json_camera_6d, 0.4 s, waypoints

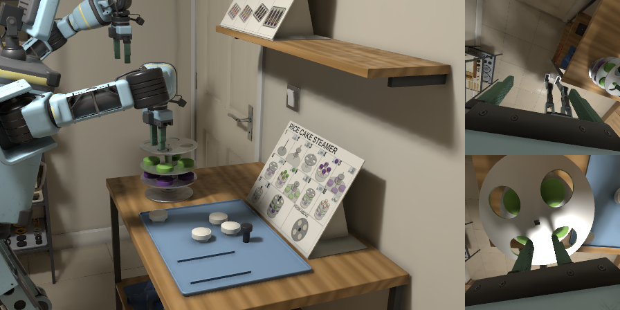R -242 -34 1788, -2 95 31, 63 25 -73, 37. L -417 -367 2079, -2 95 32, 48 29 -83, 110. Base. Camera 725, 2 -95 -32
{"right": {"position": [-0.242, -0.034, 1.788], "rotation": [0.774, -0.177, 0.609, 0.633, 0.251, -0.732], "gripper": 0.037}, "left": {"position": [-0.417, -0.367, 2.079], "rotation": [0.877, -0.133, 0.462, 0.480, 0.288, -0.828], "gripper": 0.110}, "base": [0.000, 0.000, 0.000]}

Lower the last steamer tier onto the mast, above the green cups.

{"right": {"position": [-0.243, -0.019, 1.793], "rotation": [0.771, -0.182, 0.610, 0.636, 0.249, -0.730], "gripper": 0.030}, "left": {"position": [-0.417, -0.367, 2.079], "rotation": [0.877, -0.133, 0.462, 0.480, 0.288, -0.828], "gripper": 0.110}, "base": [0.000, 0.000, 0.000]}
